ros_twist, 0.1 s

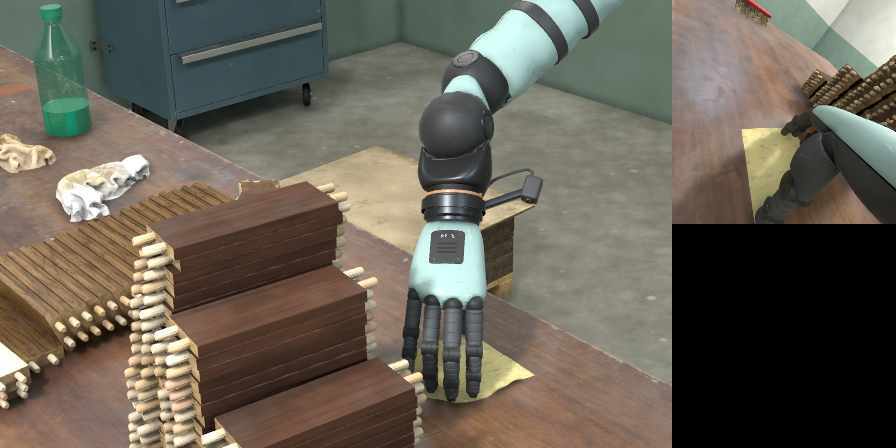R 484 -38 13, 1 1 -100, 86 51 2, 96, tips 14 -14 122, 25 99 126, 5 110 123, -15 99 122, -38 96 106. Base. Camera 1311 494 638, -69 -58 -43, -63 78 -4

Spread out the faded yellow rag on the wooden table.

twist: {linear: {x: 0.000, y: 0.000, z: 0.000}, angular: {x: 0.00, y: 0.00, z: 0.00}}
gripper: {position: 0.096}
thumb: {thumb_x: 0.000, thumb_y: 0.043, thumb_z: 0.030}
index: {index_x: 0.003, index_y: 0.038, index_z: -0.017}
middle: {middle_x: 0.000, middle_y: -0.056, middle_z: 0.025}
ring: {ring_x: -0.003, ring_y: 0.016, ring_z: 0.000}
little: {little_x: 0.000, little_y: 0.000, little_z: 0.000}
cmd_vel: {linear: {x: 0.000, y: 0.000}, angular: {z: 0.00}}
